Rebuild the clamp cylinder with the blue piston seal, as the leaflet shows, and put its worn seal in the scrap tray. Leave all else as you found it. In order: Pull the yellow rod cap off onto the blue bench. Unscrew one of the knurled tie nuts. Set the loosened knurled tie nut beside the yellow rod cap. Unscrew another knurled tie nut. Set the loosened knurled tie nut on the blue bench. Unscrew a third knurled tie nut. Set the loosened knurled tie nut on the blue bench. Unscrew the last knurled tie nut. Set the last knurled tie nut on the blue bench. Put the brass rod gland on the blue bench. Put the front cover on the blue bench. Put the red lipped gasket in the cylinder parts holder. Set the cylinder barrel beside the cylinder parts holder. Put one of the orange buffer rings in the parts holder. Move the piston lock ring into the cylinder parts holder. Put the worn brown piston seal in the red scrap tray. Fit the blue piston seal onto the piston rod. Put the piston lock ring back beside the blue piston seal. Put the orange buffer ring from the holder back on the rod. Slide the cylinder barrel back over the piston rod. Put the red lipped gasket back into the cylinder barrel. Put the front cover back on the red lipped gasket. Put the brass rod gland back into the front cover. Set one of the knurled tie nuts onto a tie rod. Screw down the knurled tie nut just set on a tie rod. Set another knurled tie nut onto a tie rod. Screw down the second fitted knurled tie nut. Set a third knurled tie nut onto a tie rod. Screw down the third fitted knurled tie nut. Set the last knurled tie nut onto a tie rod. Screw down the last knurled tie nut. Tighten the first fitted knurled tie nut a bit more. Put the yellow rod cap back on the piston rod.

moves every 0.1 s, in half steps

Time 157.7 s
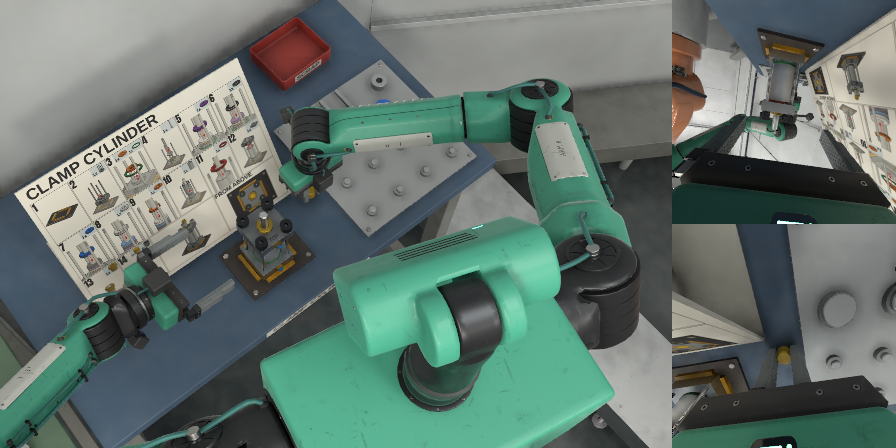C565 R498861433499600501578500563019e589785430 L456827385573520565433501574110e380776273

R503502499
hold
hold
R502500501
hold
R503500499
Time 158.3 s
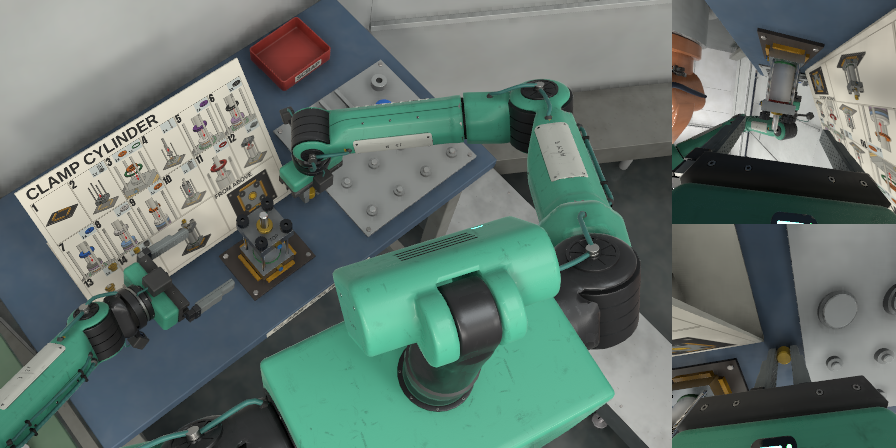C565 R498862433499600501578500563019e589785429 L456827385573520565433501574110e380776273

R503500497
hold
R504500499
R503502499
R503502499
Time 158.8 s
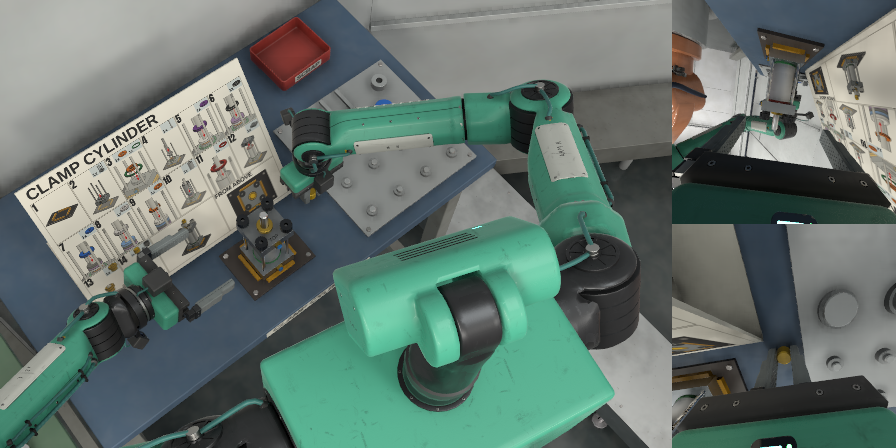C565 R498863433499600501578500563019e589785429 L456827385573520565433501574110e380776273

R503498499
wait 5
R501498498500500500514
R501498498500500500512
hold
hold
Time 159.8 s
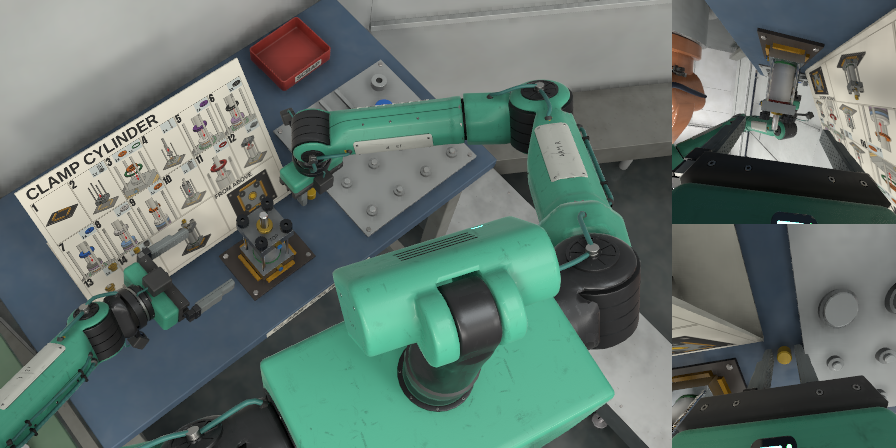C565 R498863433499600501578500563031e589785429 L456827385573520565433501574110e380776273

hold
hold
R504486499
R504472499
R504456501
R504444501
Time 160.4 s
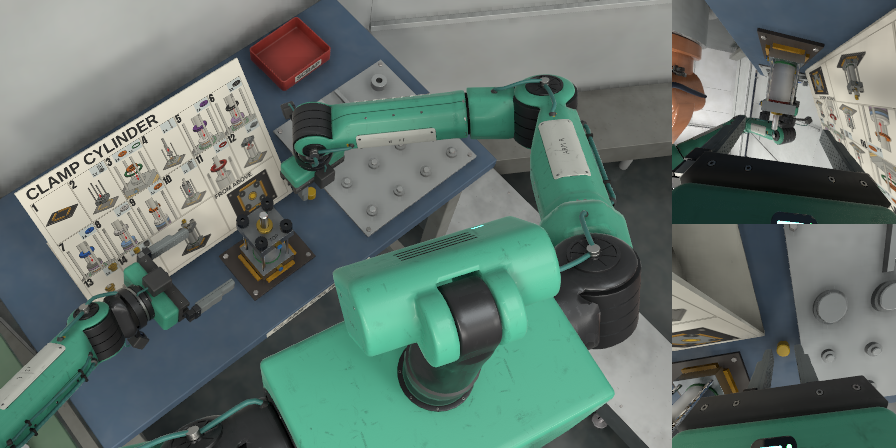C565 R498856433499600501578500563031e590783430 L456827385573520565433501574110e380776273

R502430501
R498420499
R497416495
R499414489
R496420473
